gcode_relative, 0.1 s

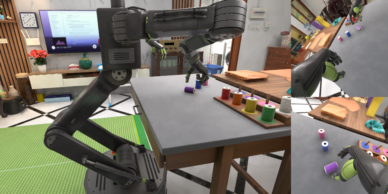R 403 -34 813, -11 36 -93, 99 -8 -15, 63, tips 15 8 125, 23 86 126, 7 86 125, -10 40 66, -21 39 59. L 305 357 889, 7 -6 -100, -76 65 -9, 30, tips 15 -25 124, 21 -69 126, 4 -69 125, -12 -69 122, -28 -72 109. Base. Camera -14 -855 1041, 16 93 -33, 98 -18 -2

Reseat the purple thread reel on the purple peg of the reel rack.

T1 G91 G1 X0.6 Y-1.8 Z-0.1 A1.5 B-0.1 C3.0 S60.9
T1 M100 (thumb) 0.0 2.1 0.0
T1 M100 (middle) 0.0 -1.5 0.0
T2 G91 G1 X0.0 Y0.0 Z0.0 A0.0 B0.0 C0.0 S29.5
